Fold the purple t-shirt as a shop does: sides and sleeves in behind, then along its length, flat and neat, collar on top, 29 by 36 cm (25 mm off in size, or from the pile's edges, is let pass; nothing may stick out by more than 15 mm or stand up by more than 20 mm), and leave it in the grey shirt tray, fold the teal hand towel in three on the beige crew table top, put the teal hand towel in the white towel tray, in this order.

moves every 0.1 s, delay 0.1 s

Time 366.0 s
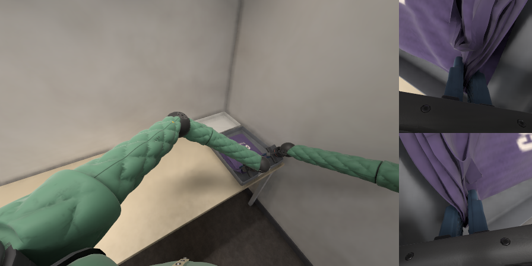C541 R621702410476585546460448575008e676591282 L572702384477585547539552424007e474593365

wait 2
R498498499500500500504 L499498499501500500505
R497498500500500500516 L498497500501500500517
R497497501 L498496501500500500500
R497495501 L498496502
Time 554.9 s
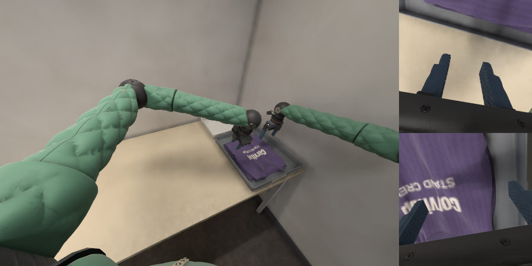C541 R618663421488599498592511538108e666579304 L552642382491597523536525410040e434561374

hold
R499500500500500500481
R499502501501500499462
R499506503501500497500
R499508504502500496460
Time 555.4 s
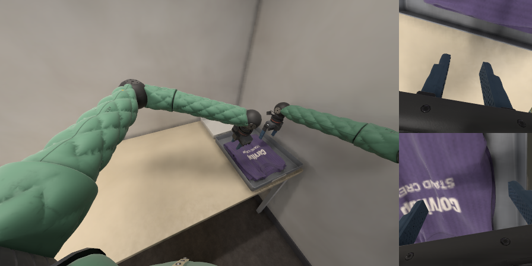C541 R619663421488599499592511538108e665579304 L552642382491597523536525410040e434561374

R498511505502500496500
R499513506502500496460e486506515
R499514506502500495465
R499513505502500496466
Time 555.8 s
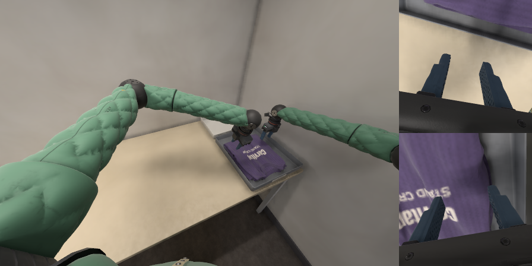C541 R618669424494600501592505538048e663580307 L552642382491597523536525410040e434561374

R499514503501500497500
R499513502501500498500
R499512501
R499512499
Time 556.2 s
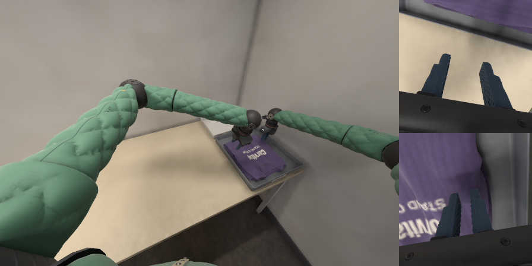C541 R619675426498600503592501538014e661583309 L552642382491597523536525410040e434561374

R499514499
R499515499
R499513499
R499511499
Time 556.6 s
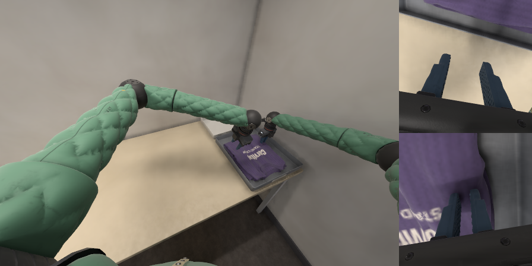C541 R619681426499600503592500538014e659586309 L552642382491597523536525410040e434561374

R499508499
R499506499
hold
hold
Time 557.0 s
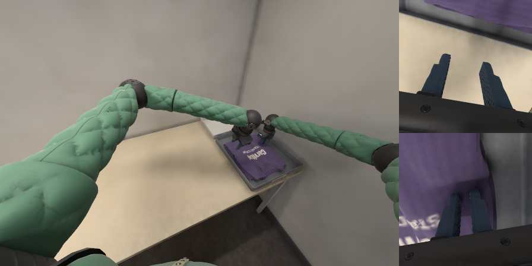C541 R619686426498600503592500538014e659588310 L552642382491597523536525410040e434561374

hold
R499499498
R499491498e494498508
R499482499
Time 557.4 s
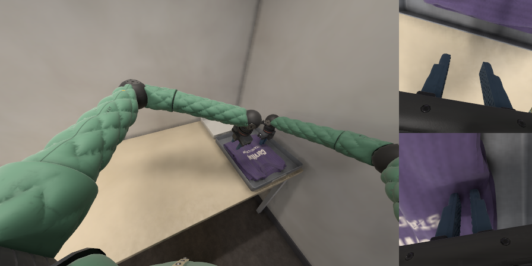C541 R619686426498600503592500538014e659588310 L553642382491597523536525410040e434561374

R499475499
R498475500
R496483506
R492493512
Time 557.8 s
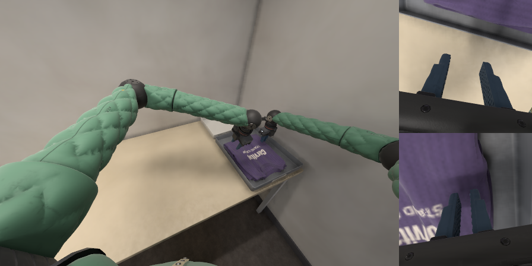C541 R618677426499600503592500538014e660584309 L552642382491597523536525410040e434561374

R488499520
R485500526
R486501523
R490501517
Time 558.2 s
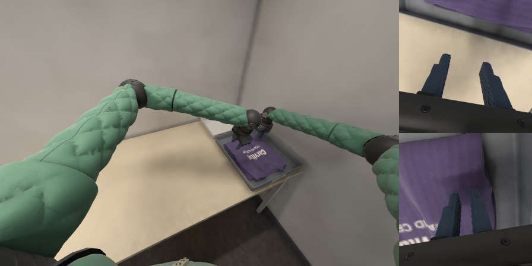C541 R614677435498600503592501538014e654585316 L552642382491597523536525410040e434561374

R495502509
R498504502e485507511
R499507499e486507511
R499510499
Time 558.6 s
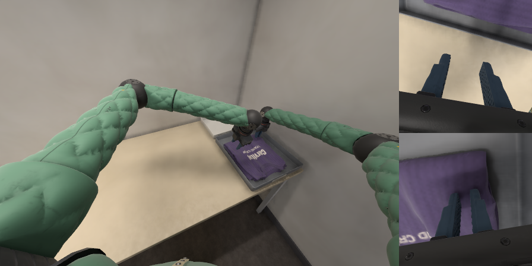C541 R612679439498600503592500538014e649586320 L553642382491597523536525410040e434561374

R499512499
R499512499
R499508499
R499505499
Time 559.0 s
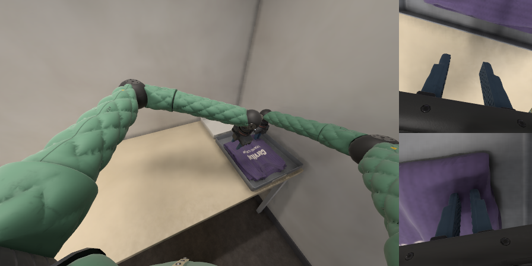C541 R612685439499600503592500538014e648588320 L553642382491597523536525410040e434561374

hold
hold
hold
R499500499
R499495499
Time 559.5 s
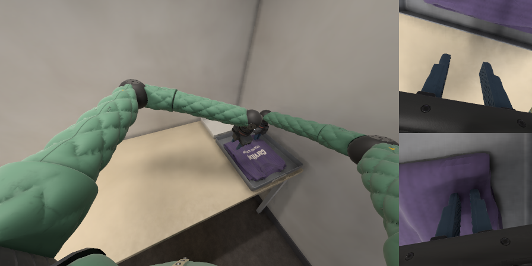C541 R612685439499600503592500538014e647589321 L553642382491597523536525410040e434561374

R499489498
R499482498
R499477498500500499515
R501475496
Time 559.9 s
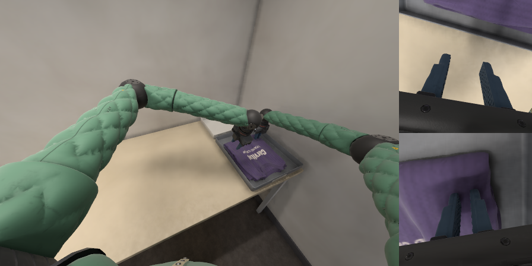C541 R612682438499600503592500538014e649588320 L553642382491597523536525410040e434561374

R502477491500500500530e501492502
R505477486
R508476481500500500525
R510476477
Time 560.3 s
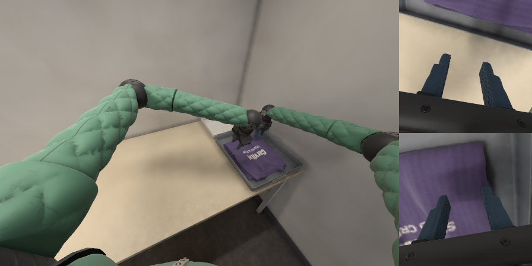C541 R614673436499600503592500538044e653582317 L553642382491597523536525410040e434561374

R511477475500500500515
R510479477
R508482479500500500515
R506486483
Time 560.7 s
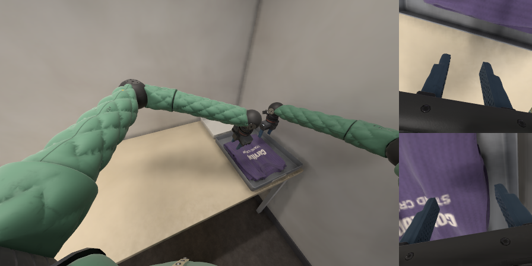C541 R618664427499600504592499538075e662578308 L552642382491597523536525410040e434561374

R504491488500500500500
R501495493
R500497497
hold
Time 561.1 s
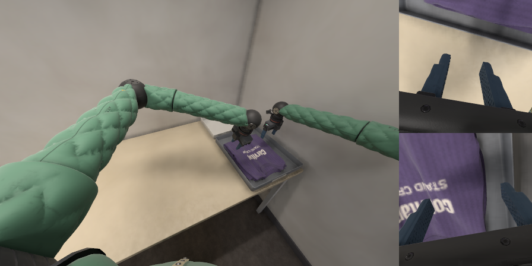C541 R620661422499600504592499538090e666576304 L552642382491597523536525410040e434561374

hold
R498500499500500501504
R498503499499500503509
R497507499498500505500
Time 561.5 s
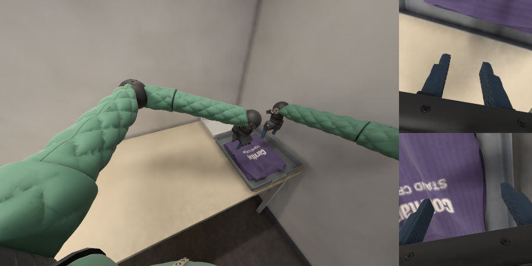C541 R620661422499600504592500538090e666576304 L552642382491597523536525410040e434561374

R496509500497500506505
R495512500497500506500e488512512
R495514499497500506504e488513511
R496514498497500506500e488514511
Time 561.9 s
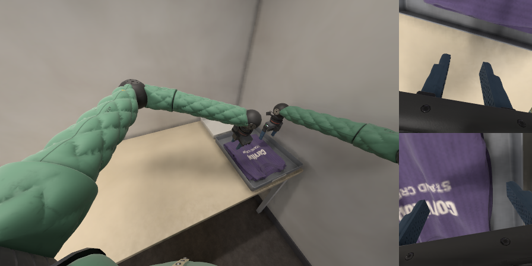C541 R619665422491600500592509538104e665579305 L552642382491597523536525410040e434561374

R496515498498500505500
R497515499498500504500
R497515499499500503500
R497515499499500502500
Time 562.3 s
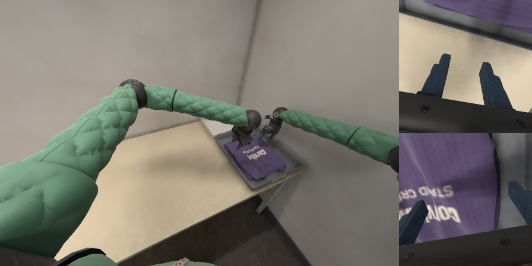C541 R618672422483599496591517538108e663584306 L552642382491597523536525410040e434561374

R498514498
R497513498500500501500
R497512498
R496512498
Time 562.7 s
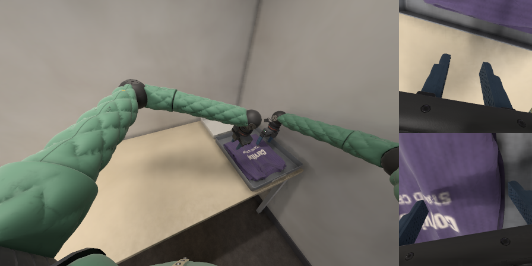C541 R617679421481598495591520537108e662588306 L552642382491597523536525410040e434561374

R496511498
R497508498
R498504498
hold
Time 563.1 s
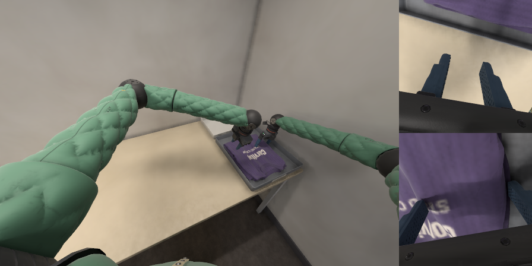C541 R616684421480598495591520537108e661590306 L552642382491597523536525410040e434561374

R498499499
R498498499
R497498498
R495498497
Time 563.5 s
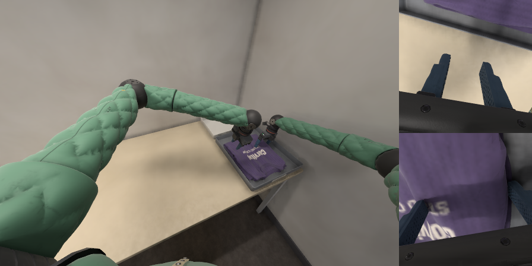C541 R616685421480598495591520537108e661591307 L552642382491597523536525410040e434561374

R493498497e492502509
R492498496
R491498496
R491499495
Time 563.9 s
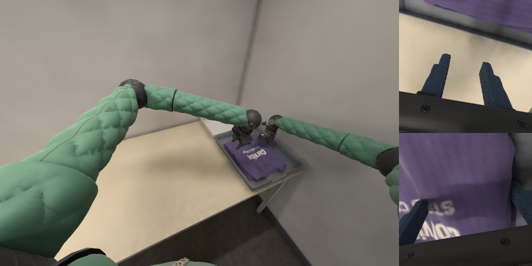C541 R614685420481598496591520537108e661589307 L552642382491597523536525410040e434561374

R492499496
R493499497
R495498498
hold
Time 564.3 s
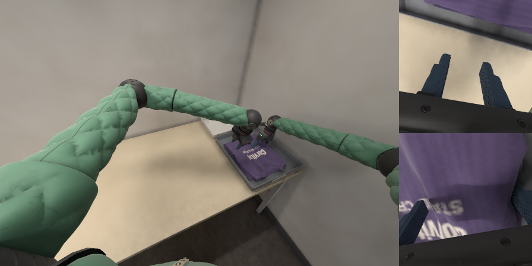C541 R611685419481598496591519537108e661590306 L552642382491597523536525410040e434561374

hold
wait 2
R499497499
R500496499
R502495500
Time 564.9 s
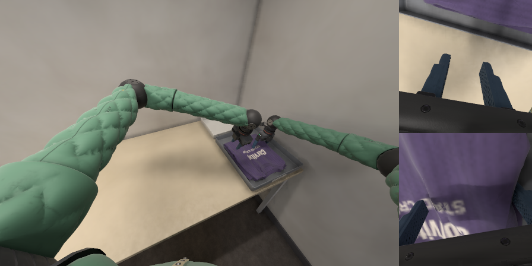C541 R611685419481598496591520537108e661590306 L552642382491597523536525410040e434561374

R503494500
R505494501
R506495502
R509496504
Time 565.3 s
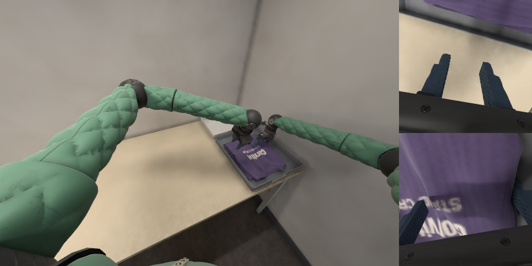C541 R613683419480598496591520538108e661589306 L552642382491597523536525410040e434561374

R510496504
R509495503
R507493502
R505489502
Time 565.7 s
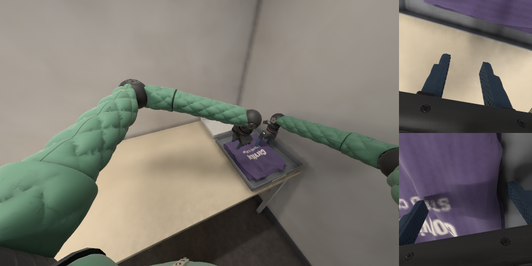C541 R617682421480598495591520537108e661589306 L552642382491597523536525410040e434561374

R503484501500500499500
R501480500501500498500
R500478499501500498500e497492506
R501479497501500498500
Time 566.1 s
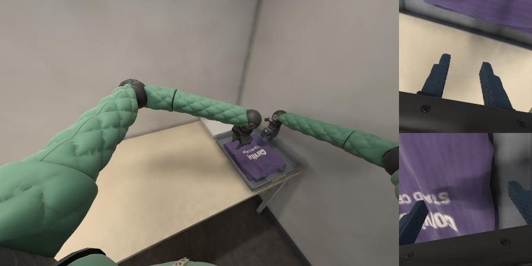C541 R618676422482598496591518538108e662587306 L552642382491597523536525410040e434561374

R502480495501500498500
R503482491501500498500
R502482489501500497500
R503483487
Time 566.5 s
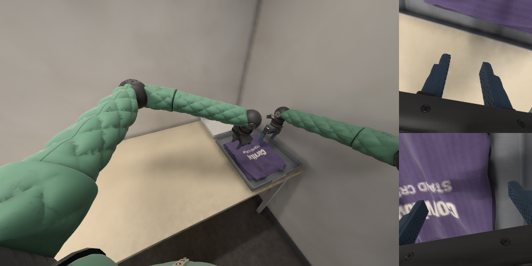C541 R619669419485599498591515538108e665582303 L552642382491597523536525410040e434561374

R503485488501500498500
R502489490
R501492493500500499500
R500495496500500499500
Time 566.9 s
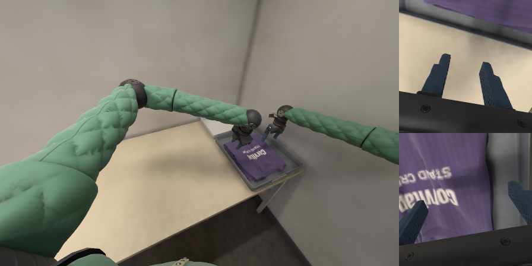C541 R621664415487599499592512538108e669579299 L552642382491597523536525410040e434561374

hold
hold
hold
R495500499
R491502500
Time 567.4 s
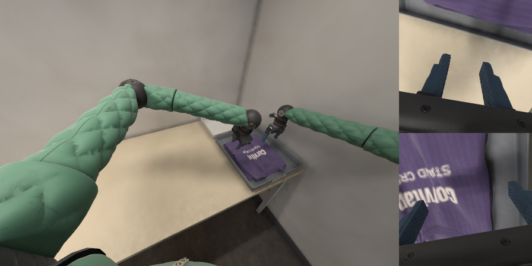C541 R621664415488599499592512538108e670579299 L552642382491597523536525410040e434561374

R485505501499500501500e487506516
R482508503
R480510503500500501500
R480512502500500501500
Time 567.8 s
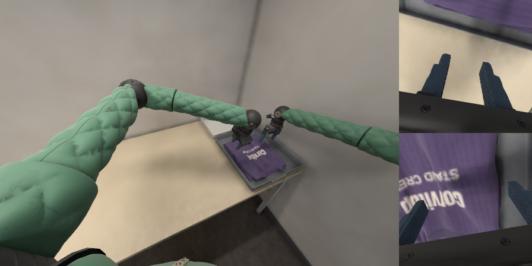C541 R616667416487599498592513538108e667580302 L552642382491597523536525410040e434561374

R484511502500500501500
R489511501
R494511499
R497510499
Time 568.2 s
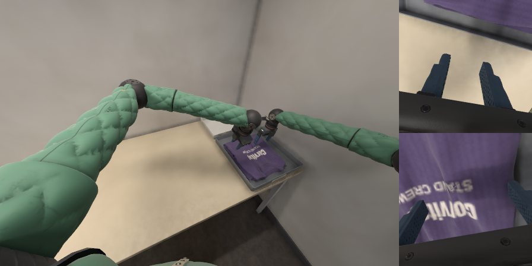C541 R610672417486599498592514538108e665583304 L553642382491597523536525410040e434561374

R499509499500500500500
R499510499
R499510499
R499510499
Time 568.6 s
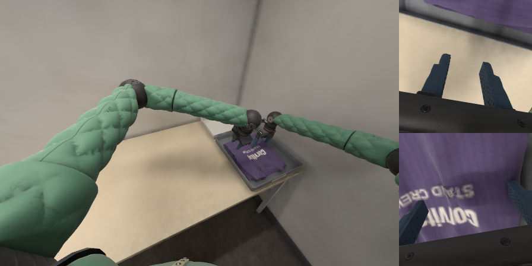C541 R609677417485599497591514538108e663586305 L552642382491597523536525410040e434561374

R499509499e491507508
R499507499e491506509
R499505499
R499503499
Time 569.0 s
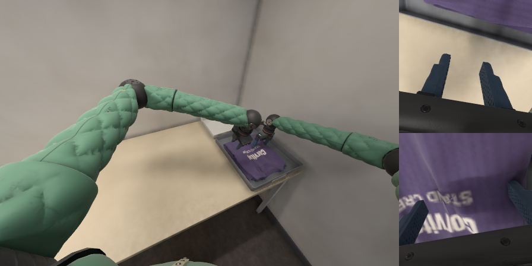C541 R609681417486599497591514538108e663587305 L552642382491597523536525410040e434561374

R499502499
R499501499
hold
hold
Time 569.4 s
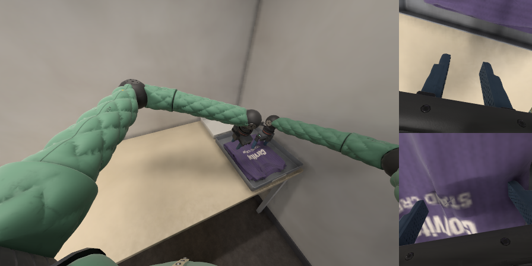C541 R609683417486599498591514538108e662588306 L553642382491597523536525410040e434561374

R499499500
R499497500
R499491499
R499484500
R498480501
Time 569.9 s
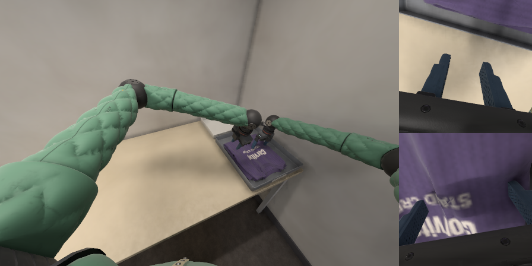C541 R609682417486599497591514538108e662588306 L552642382491597523536525410040e434561374

R497479502
R495485507
R492492514
R490496518e478504524
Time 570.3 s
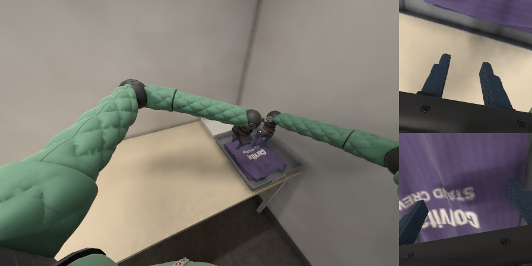C541 R609675419486599498591514538108e662585306 L552642382491597523536525410040e434561374

R490497518e478503523
R494499511
R496502504
R499506500500500500500
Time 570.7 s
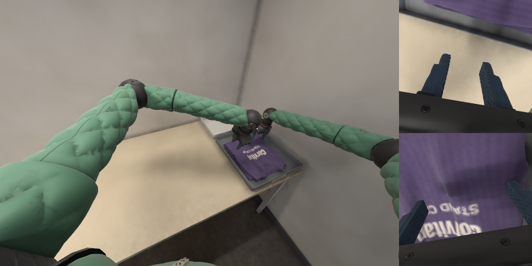C541 R605675426485599497591514538108e657585312 L553642382491597523536525410040e434561374

R499509499
R499512499
R498512500
R498510500
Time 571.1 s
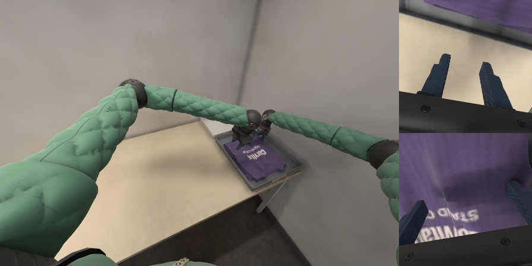C541 R605679426485599497591515538108e656587313 L553642382491597523536525410040e434561374

R499507499
hold
R499500499
R499500499
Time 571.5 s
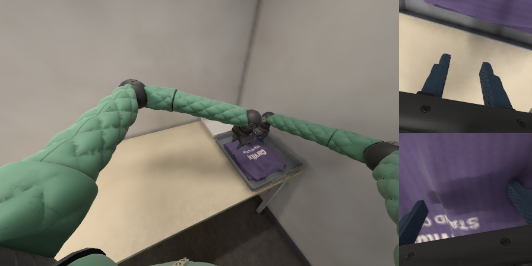C541 R605683426485599497591515538108e655589313 L553642382491597523536525410040e434561374

hold
hold
R499497499
R500492499
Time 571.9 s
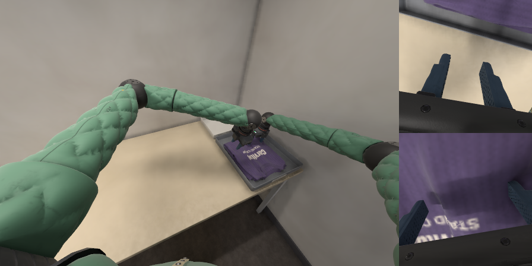C541 R605683426485599497591514538108e655589313 L553642382491597523536525410040e434561374

R500485499
R501479498
R501476497e498493504
R503478496e499492503
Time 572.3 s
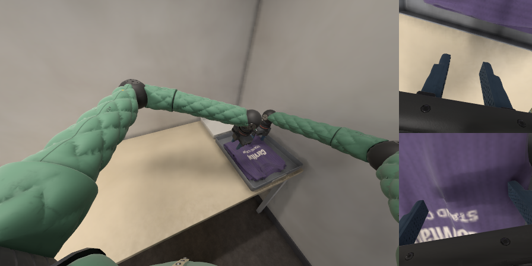C541 R606678426485599497591514538108e656588312 L553642382491597523536525410040e434561374

R507479495
R512481491500500499500
R515482488
R517483487501500499500
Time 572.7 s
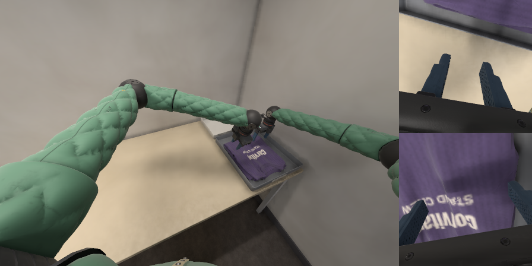C541 R610670423486599497591514538108e660583310 L553642382491597523536525410040e434561374

R518484486
R518485486500500499500
R515487488500500499500
R511490491
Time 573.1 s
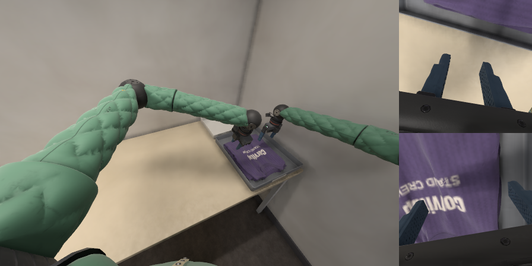C541 R617664418487599498592513538108e666580303 L552642382491597523536525410040e434561374

R507493494500500499500
R503496496
hold
hold
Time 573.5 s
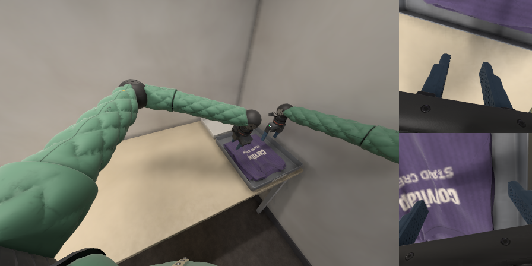C541 R620663416488599498592512538108e669579300 L552642382491597523536525410040e434561374

hold
B499502501
B498507504
B496513507
B493521511
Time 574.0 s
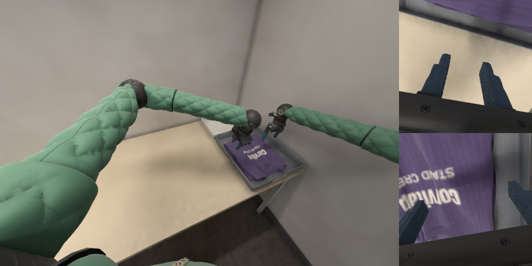C541 R620663416488599498592512538108e668579300 L552642382491597523536525410040e432561374

B490528515
B487535519
B485542523
B483549527
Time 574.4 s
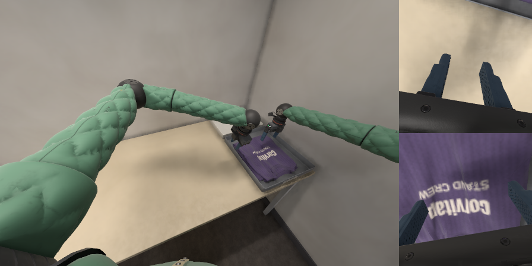C541 R619662416488599498592512538108e668578299 L551642382491597523536525410040e431561373

B481554529
B479558532
B477562535
B476565536
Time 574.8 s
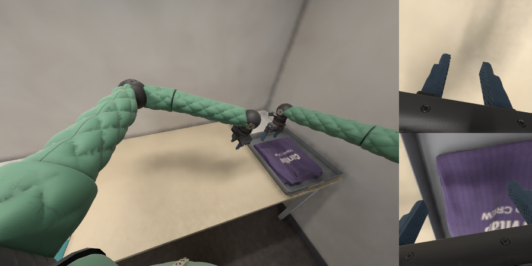C541 R619663416488599498592512538108e668578300 L551642382491597523536525410040e432561373

B475568538
B474569538
B473572540
B474571539
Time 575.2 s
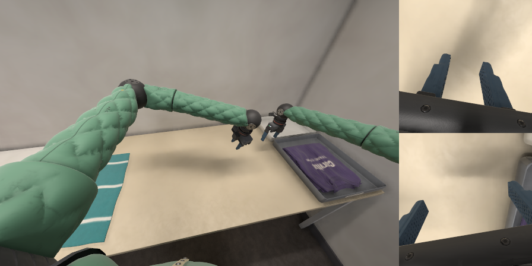C541 R620663416488599498592512538108e668578299 L552642382491597523536525410040e433561373

B474572540
B475569538
B475569538
R500498499 B476564535
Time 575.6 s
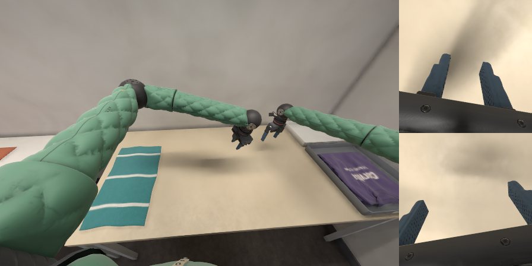C541 R620663416488599498592512538108e669579299 L553642382491597523536525410040e434561374

B477560533
B479556531
B482552529
B484545525
